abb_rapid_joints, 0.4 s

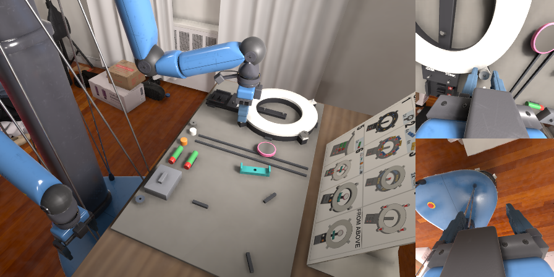R joints -2 -34 86 0 -52 2, 136 -214 553, 0 0 -100, 0 -100 0, 94. L joints 13 2 108 0 -111 1, 433 298 816, 0 0 -100, 24 -97 0, 33. Torso joints 659. Base. Camera 658 -408 1393, -32 65 -69, 88 47 3
T_ROB_R: MoveAbsJ [-1.9,-33.9,85.9,0.0,-52.1,1.9], vmax, fine, tool0;
T_ROB_R: g_MoveTo 94.0;
T_ROB_L: MoveAbsJ [13.1,2.4,108.3,0.0,-110.7,0.7], vmax, fine, tool0;
T_ROB_L: g_MoveTo 32.6;
Set_torso [659.0];
Set_base [0.0,0.0,0.0];

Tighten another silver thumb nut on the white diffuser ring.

T_ROB_L: MoveAbsJ [13.1,2.4,108.2,0.0,-110.8,51.4], vmax, fine, tool0;
Set_base [0.0,0.1,0.0];
